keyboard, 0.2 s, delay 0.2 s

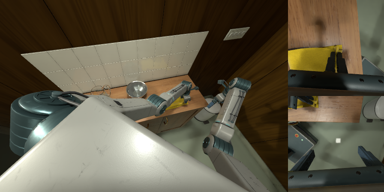R 519 611 341, 0 100 0, 94 0 34, 110. L 383 768 454, 30 95 -12, 2 -13 -99, 5. Camera 1594, 0 83 56, 100 0 0

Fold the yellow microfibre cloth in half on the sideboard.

R> f1 q1 L> a1 r2 w7 i1 z35
